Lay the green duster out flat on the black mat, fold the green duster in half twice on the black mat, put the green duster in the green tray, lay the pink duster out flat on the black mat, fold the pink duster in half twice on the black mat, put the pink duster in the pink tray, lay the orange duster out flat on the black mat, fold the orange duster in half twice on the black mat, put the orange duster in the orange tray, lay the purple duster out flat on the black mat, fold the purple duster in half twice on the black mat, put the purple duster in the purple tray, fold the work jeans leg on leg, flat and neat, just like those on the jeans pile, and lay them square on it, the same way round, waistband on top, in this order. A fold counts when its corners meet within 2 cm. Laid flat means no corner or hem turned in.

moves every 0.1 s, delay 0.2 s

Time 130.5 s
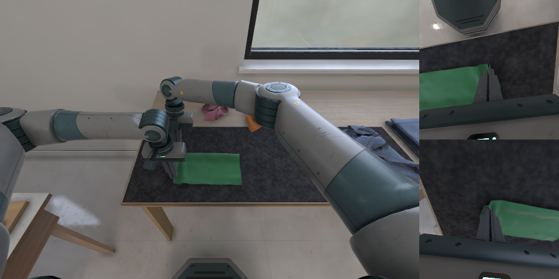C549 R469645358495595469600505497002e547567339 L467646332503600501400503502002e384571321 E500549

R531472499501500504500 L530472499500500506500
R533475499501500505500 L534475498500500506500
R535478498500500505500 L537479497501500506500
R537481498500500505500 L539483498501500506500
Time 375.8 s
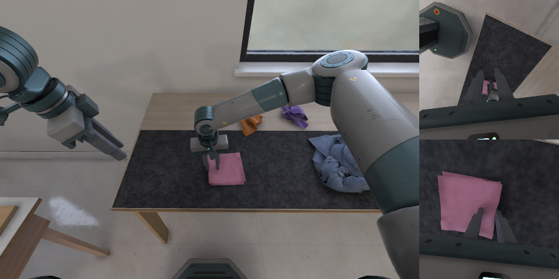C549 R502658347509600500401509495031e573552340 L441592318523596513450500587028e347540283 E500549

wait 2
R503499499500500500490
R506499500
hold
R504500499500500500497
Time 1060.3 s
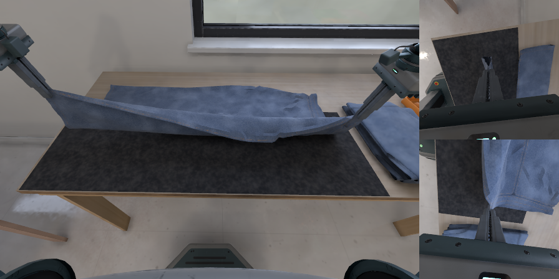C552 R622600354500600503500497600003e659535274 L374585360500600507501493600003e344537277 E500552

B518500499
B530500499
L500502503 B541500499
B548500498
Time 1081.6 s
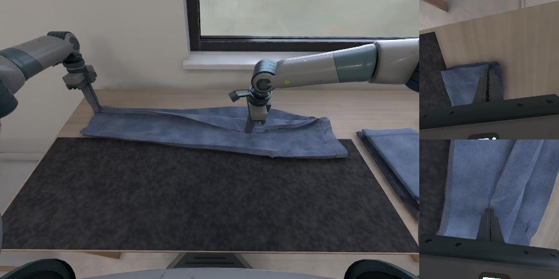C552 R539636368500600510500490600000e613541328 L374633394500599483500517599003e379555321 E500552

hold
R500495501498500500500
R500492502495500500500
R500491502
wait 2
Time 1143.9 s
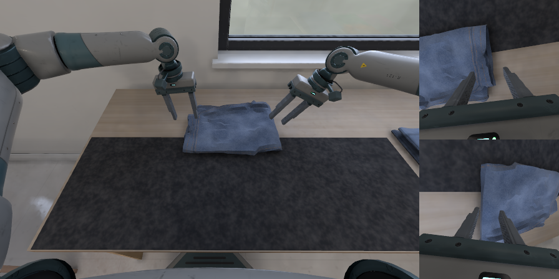C552 R564625373455590500411456504050e642552303 L478622371516599499401516501071e394548330 E500552

L502502500
hold
hold
hold
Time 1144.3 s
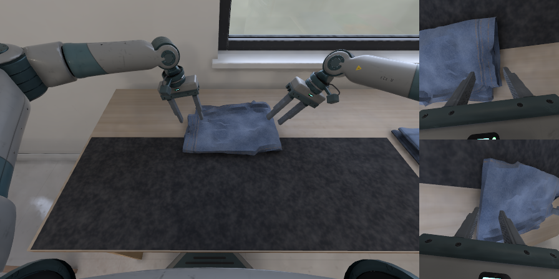C552 R563626374453588499412453500050e642553304 L481625373521598501402521500071e394550330 E500552

hold
hold
hold
hold
R498498499
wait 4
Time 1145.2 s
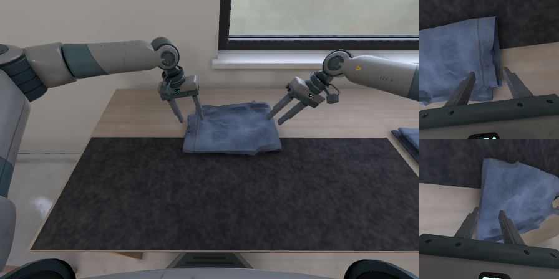C552 R563626374453588500412453500050e642553304 L481625373521598501402521500071e394550330 E500552

R502499499500500502496 L495500499500500496474
R505500499500500505500 L491501499500500492500
R508501499500500508500 L485502499500500487500e470514484
R509502498500500510500 L483503500500500483500
R509502499500500511500 L482502500500500481500
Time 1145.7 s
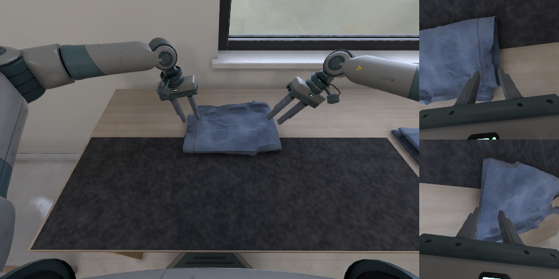C552 R563626374451587499413451500046e643554302 L480625373525597501403525500045e389552328 E500552

R508503499500500512500 L483504499500500480500
R507503500500500512500 L487503499500500480500
R505503500500500512500 L490503499500500479500
R503503499500500512500 L495503499500500479500
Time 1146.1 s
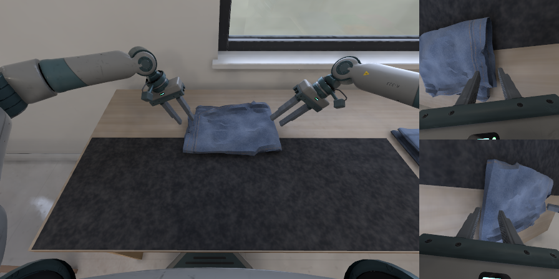C552 R567628374441580499420441500046e646559299 L475627373544590500410544500045e377560319 E500552

R501502499501500512500 L498503499500500479500
R498503499501500513500 L501504500500500479500
R497502499501500513500e499529495 L504504500500500479500
R495503499500500513500e495541495 L506505500501500479500e493533485
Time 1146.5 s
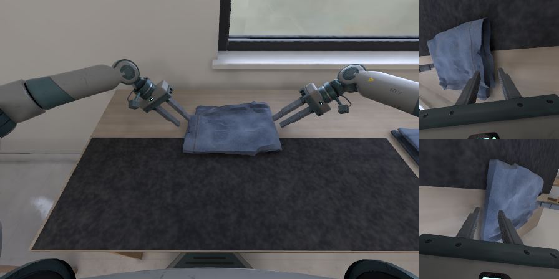C552 R568629374430572499428430500046e647564296 L473628373563578500422563500045e370570312 E500552

R496503500500500512500e493550493 L508505501501499480500
R497503499500500510500e492546494 L507503501501499483500
R498502499500500507500e492536495 L505503501500499487500
R498500498500500505500 L503501500
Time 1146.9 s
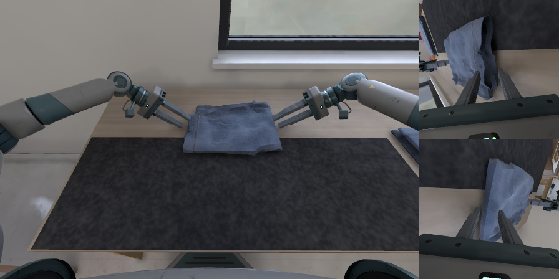C552 R566629374421562499438421500046e646577294 L475630373578562500438578500045e368579307 E500552

hold
hold
hold
hold
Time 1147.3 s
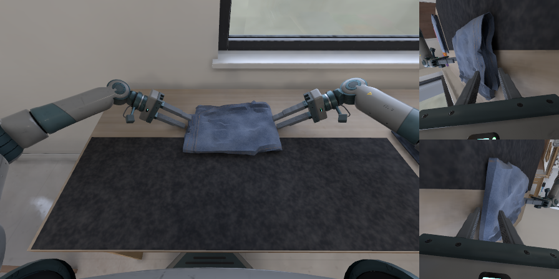C552 R566630374418557499443418500046e645582293 L476630373583555501445584500045e368583306 E500552

R500500499500500496514 L499500499500500504518
R500501500500500492500 L499500499500500508500
R501504500500500487500 L500500498500500514500
R501506500500501483500 L498506498500500519500
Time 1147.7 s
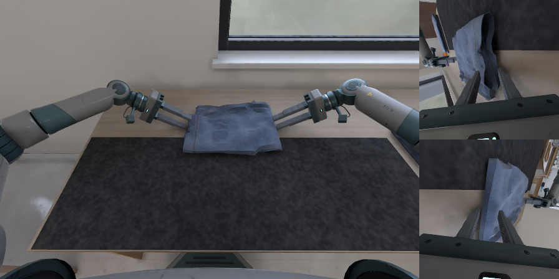C552 R566629374419558499442419499060e645581293 L477630373583556501444583500060e369581307 E500552

R499506500500500480500 L500506498500500522500
R498506500500500479500 L502506499500500523500
R495506500500500479500 L505506499500500524500
R492506499500500480500 L507505500500500523500
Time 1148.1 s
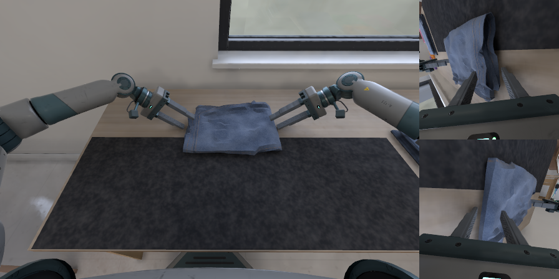C552 R565630374430571499429430500059e644577297 L478630373571570501430571500063e372573313 E500552

R487505500501500485500 L510504499500500518500
R484503500501500490500 L512502499500500513500
R483501500 L512501499
R484500499500500499500 L511500499
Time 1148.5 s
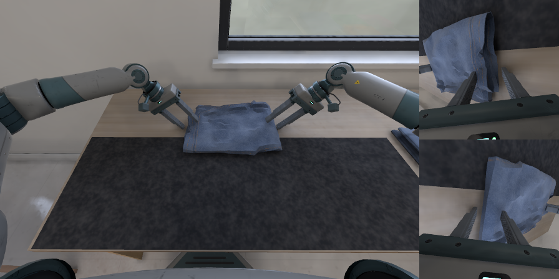C552 R563632374445584499416445500061e642573301 L480632373554584501416554500064e379565320 E500552

R489499499
hold
L501499499
hold
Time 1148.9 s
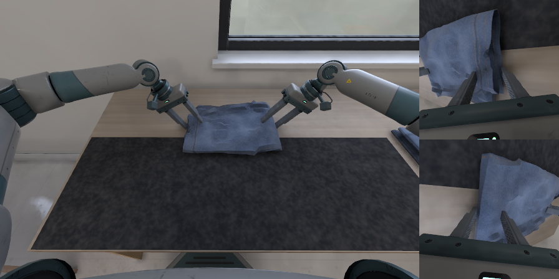C552 R558632374448585499415448500060e640573302 L483632373550587501413550500063e382564322 E500552

hold
hold
R500499499 L496488498e498492500
L493479498
L493478498
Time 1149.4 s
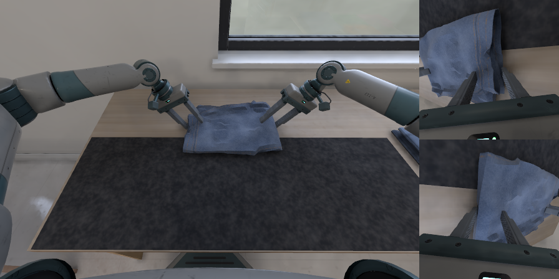C552 R558632374447585499415447500060e640573302 L483632373550587501413550500063e382563322 E500552

hold
hold
hold
hold
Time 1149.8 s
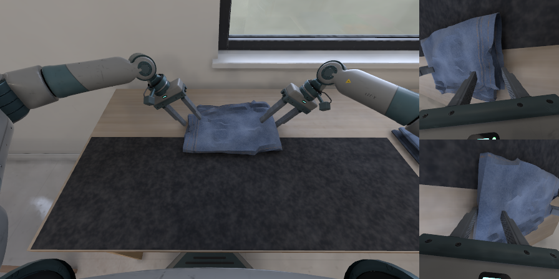C552 R558632374447585499415447500060e640573302 L482627373550587501413550500063e380560322 E500552

hold
L504501499500500504540
L509504499500500509540
L516507498500500515540
L519509498500500519531
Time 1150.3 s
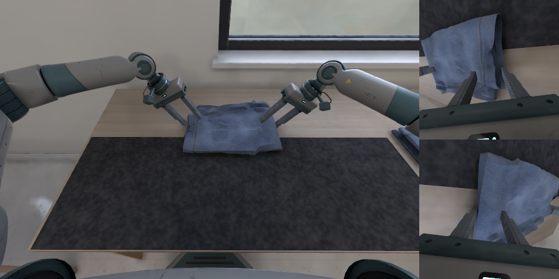C552 R558632374447585499415447500060e641573302 L482627373548588501412548500081e383559323 E500552

L518507499500500518500
L513505501501500515500
L507503501
hold
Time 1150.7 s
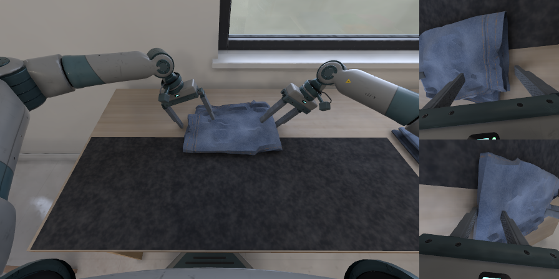C552 R558632374447585499415447500060e640573302 L488629373531595500405531499128e395554331 E500552

hold
hold
hold
L500501499
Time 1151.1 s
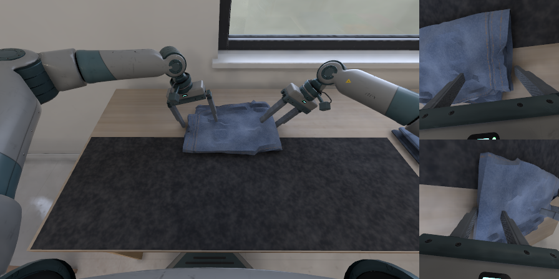C552 R558632374447585499415447500060e640573302 L489630373526597501403526500128e398553332 E500552

L501503499
L502505499
L503506499
L505505499
L507503499
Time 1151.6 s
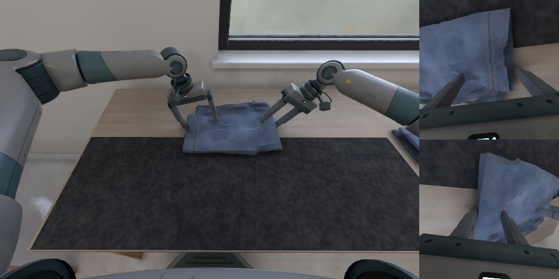C552 R558632374447585499415447500060e640573302 L490631373526597501403526500128e399554332 E500552

L509501498
L509500498
L508500498
L506500499500500500500e508498503
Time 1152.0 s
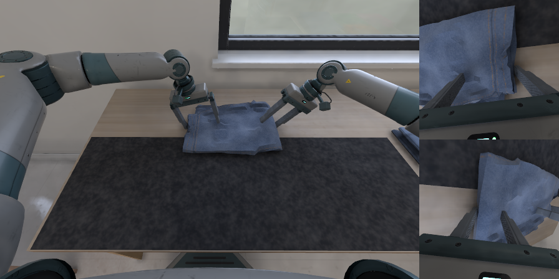C552 R558632374447585499415447500060e640573302 L492632373526597501403526500128e401555333 E500552

hold
hold
hold
hold
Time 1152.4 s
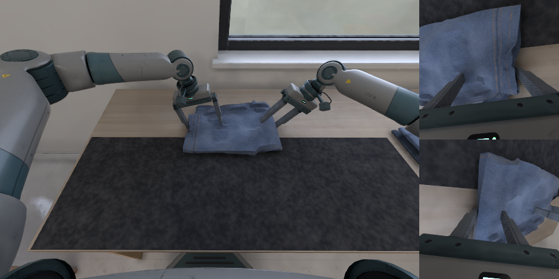C552 R558632374447585499415447500060e640573302 L494633373525597501403525500128e402554334 E500552

L500495499500500497500
L500490499500500493500
L499485500500500489500
L498483500500500486500
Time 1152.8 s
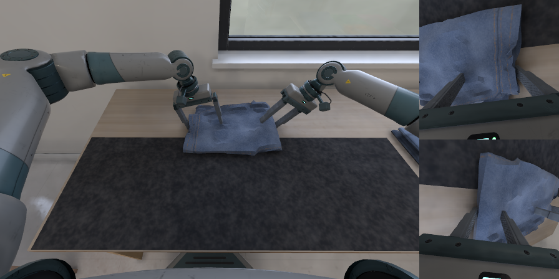C552 R558632374447585499415447500060e640573302 L494632373528596501404528500128e401554333 E500552

L496483500500500484500
L496483499500500483500
L495485500500500483500
L495486499500500483500
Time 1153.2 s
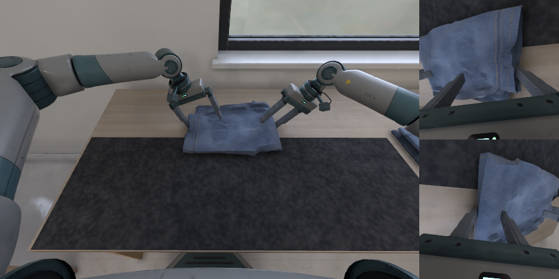C552 R558632374447585499415447500060e640573302 L494627373543590501410543500128e392558329 E500552

L495487500500500483500
L495488499500500482500
L494489499500500482500
L493490500500500482500
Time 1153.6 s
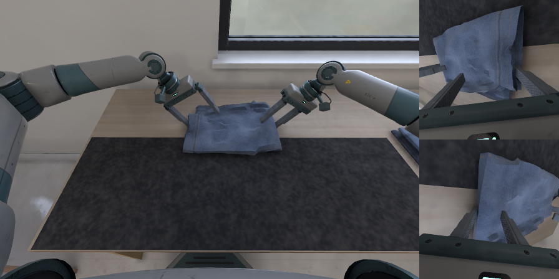C552 R558632374447585499415447500060e640573302 L492623373558581501419558500128e384564324 E500552

L493490500500500483500
L492491500500500483500
L492491499500500483500e484524482
L492492499500500483500
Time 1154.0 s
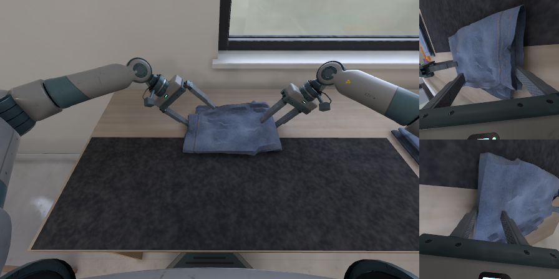C552 R558632374447585499415447500060e640573302 L490620373573569501431573500128e377571318 E500552

L492493500500500483500
L492494500500500483500
L493495500500499485500
L494496499500499489500
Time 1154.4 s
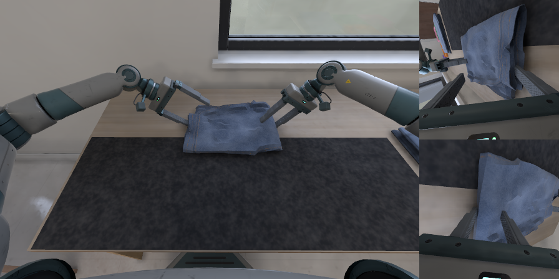C552 R558632374447585499415447500060e640573302 L488618373584554500446584500128e373579312 E500552

hold
L498498499501500497500
L499499499
hold
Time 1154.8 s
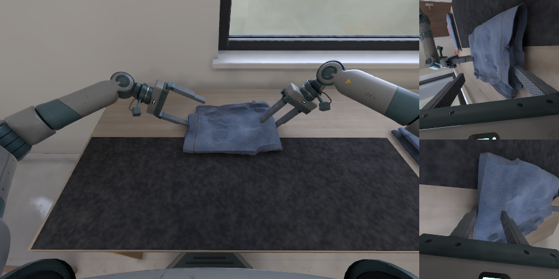C552 R558632374447585499415447500060e641573302 L487618373589546501454589500128e371584309 E500552

hold
hold
L494498499500500501500
L489498499500500504500
L489505499500500509500
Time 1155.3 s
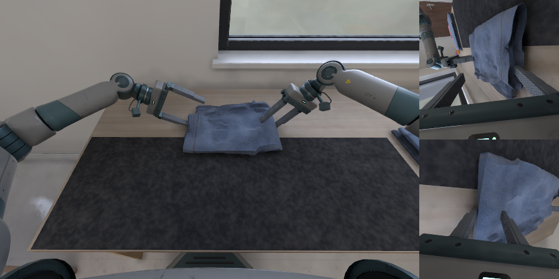C552 R558632374447585499415447500060e641573302 L486618373589546501454589500128e371584308 E500552

L492512499500500512500
L498515498500500511500
L502514498
L502509498500500504500
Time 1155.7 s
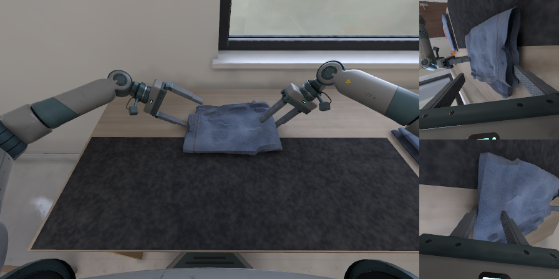C552 R558632374447585499415447500060e641573302 L483620374584554501446584500128e371580309 E500552

hold
hold
hold
L502500499
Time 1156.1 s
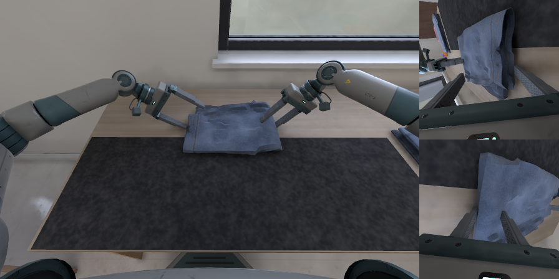C552 R558632374447585499415447500060e640573302 L484623373582557501443582500127e371580310 E500552

L504500499e505498504
L508500499
L511500499
L512500499
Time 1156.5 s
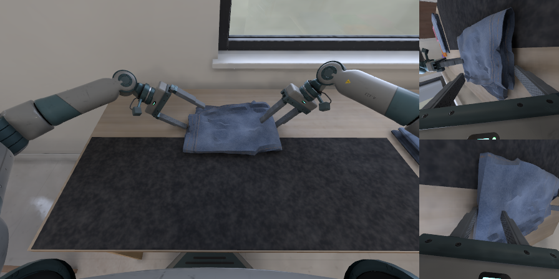C552 R558633374447585499415447500060e641573302 L485623373582558501442582500127e372579311 E500552

L513500498
L513499498
L512499498
L511499499
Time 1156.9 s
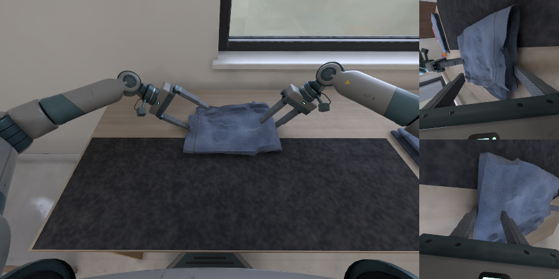C552 R558633374447585499415447500060e641573302 L488623373581558501442581500128e374579313 E500552

L508498499
hold
hold
hold
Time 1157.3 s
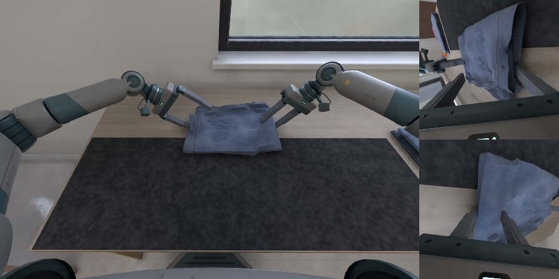C552 R558633374447585499415447500060e640573302 L491623373581558501442581500128e375579314 E500552

hold
L501499499500500500500
R500499499500500501500 L503499499500500501500
R500499499500500502500 L506500499500500502500
R499498499500500503500 L509500499500500502500
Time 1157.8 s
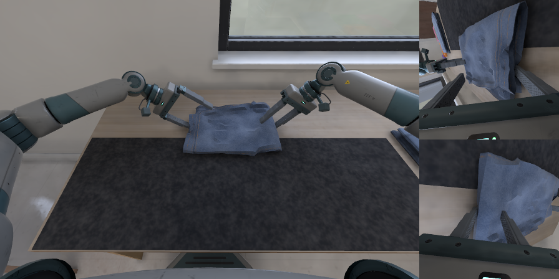C552 R558633374447585499415447500060e640573302 L492623373581558501442581500128e376580314 E500552

R499498499500500503500 L509500499500500503500
R499499499500500503500 L509501500500500503500
R499498499500500504500 L509501499500500504500
R498498499500500504500 L509502499500500504500
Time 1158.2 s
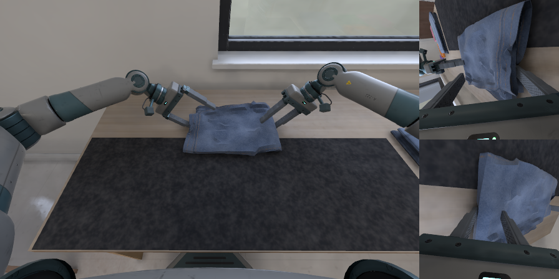C552 R558633374444583499417444500060e641574301 L494624373580561501439580500128e378578316 E500552

R498498499500500504500 L509502499500500505500
R497498499500500505500 L509502499500500505500
R496498499500500505500 L509502499500500505500
R495498499500500506500 L510502499500500505500
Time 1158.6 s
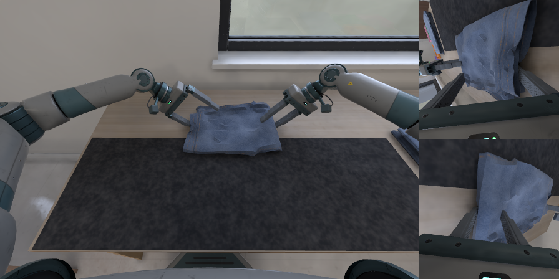C552 R558632374441581499419441500060e641575301 L497624373576565501435576500128e380576319 E500552

R493498499501500506500 L509503499501500506500e512489511
R491497498500500506500 L507503499501500506500
R491497498500500505500 L506502499500500505500
R492498499500500504500 L505502499500500503500
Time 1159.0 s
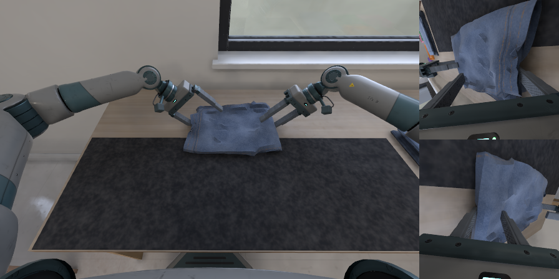C552 R556631374436577499423436500060e642576300 L499625373571570501430571500128e384572322 E500552

hold
hold
hold
hold
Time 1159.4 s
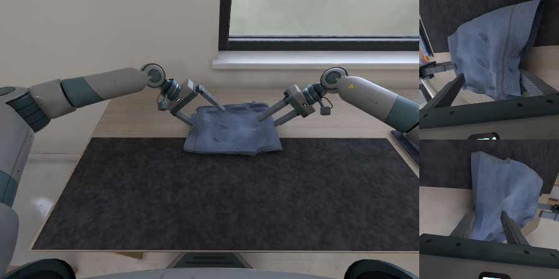C552 R555631374433575499425433500061e641577300 L500625373569573501427569500128e385570323 E500552

R499499499 L498503499500500499481
L496505499
L496505499
hold
hold
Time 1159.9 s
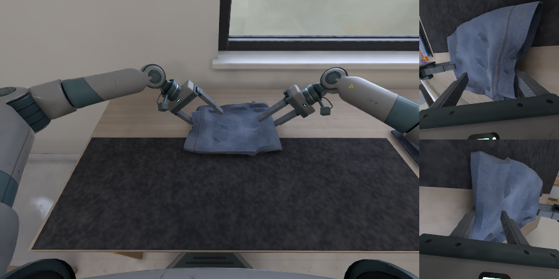C552 R554631374433575499425433500060e641577299 L500627373569573501427569500109e385571323 E500552

hold
hold
hold
L495503499500500500481
L493506499
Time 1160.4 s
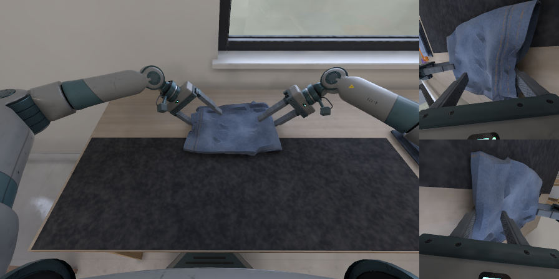C552 R554631374433575499425433500060e641577299 L499627373569572501428569500108e384571323 E500552

L492506499
hold
hold
hold
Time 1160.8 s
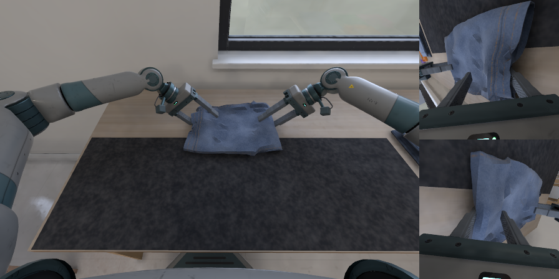C552 R554631374433575499425433500061e641577299 L498629373569572501428569500089e384572322 E500552

L500500499
hold
hold
L496504499500500500482
L493507498
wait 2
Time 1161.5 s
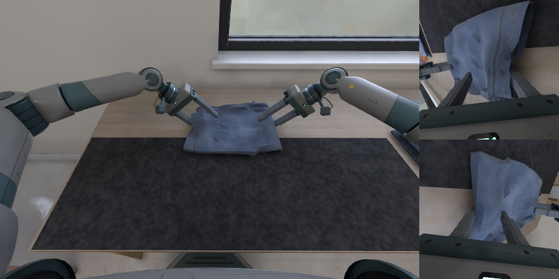C552 R554631374433575499425433500060e641577299 L497629373569572501428569500071e383573321 E500552

hold
L498501499
hold
hold
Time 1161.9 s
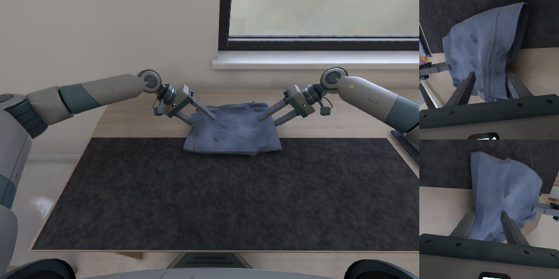C552 R554631374433575499425433500060e641577299 L496630373569572501428569500071e382573321 E500552

R501502499500500499488 L495504498500500501483
R503504500 L493506498500500502500
L493506498
R502502499500500499497
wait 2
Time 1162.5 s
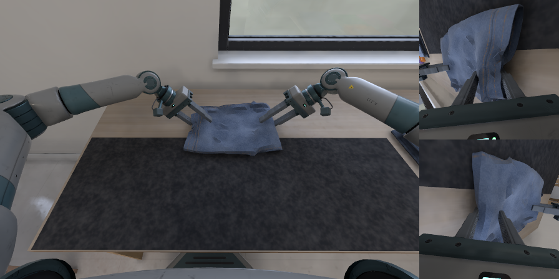C552 R555632374434575499425434500046e641578299 L495632373568573501427568500053e382573320 E500552

R499499499
hold
hold
R499499499500500500505
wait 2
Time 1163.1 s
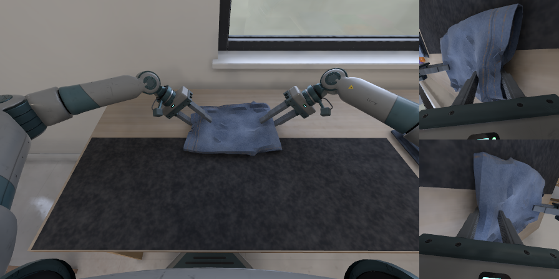C552 R556632374434576499424434500046e641577299 L494632373568573501427568500053e382574320 E500552

R500500499500500500497
hold
hold
R500501500500500497491 L499502499500500503488
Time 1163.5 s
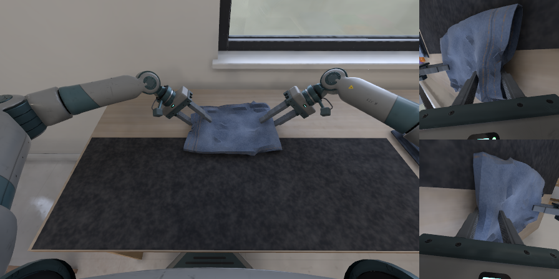C552 R555632374434575499425434500047e641578299 L494632373568573501427568500053e382573320 E500552

R500502500500500494500 L498503500500500506500
R499502500500500491500 L498503500500500509500
R500503499501500489500 L498503501500500511500
R501503499501500489500 L498503500501500511500
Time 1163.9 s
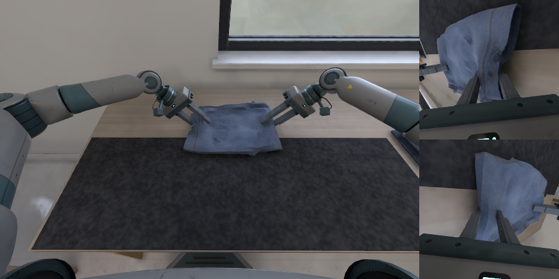C552 R556633374438578499422438500038e641577300 L494633373565576501424565500042e383572322 E500552

R501503499500500491500 L498502500501500509500
R501502499
R500501499500500497500 L499501499500500503500
hold
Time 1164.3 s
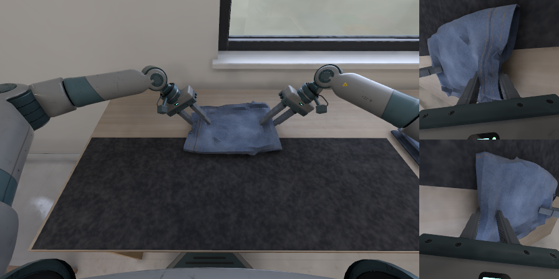C552 R556634374446584499416446500038e640574303 L494634373557582501418557500042e386568325 E500552

hold
hold
R500500499500500500490 L500500499500500500490
R500500499500500500490 L500500499500500500490
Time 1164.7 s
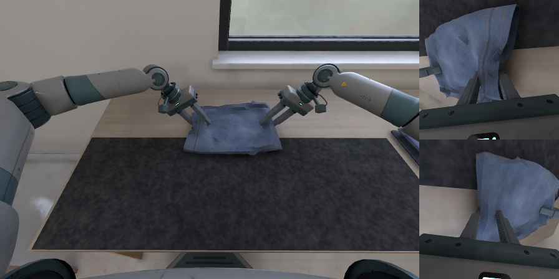C552 R556634374447585499415447500038e639574303 L493634373556583501417556500042e387567325 E500552

R500500499500500500493 L500500499500500500492
hold
hold
hold
